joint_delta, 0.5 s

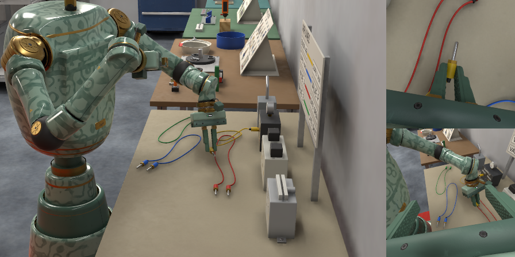R joints 59 36 -18 106 -100 111 -80, 429 -128 390, -14 91 -40, 97 21 13, 110. L joints 53 29 -57 98 81 -94 30, 519 95 67, 24 -30 -92, -78 -62 -1, 14. Torso joints 341. Base. Camera 1245 -1532 851, -41 83 -37, 90 44 0

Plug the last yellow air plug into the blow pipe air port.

R501500500500500500501500 L425678561648475498719486 B500500500
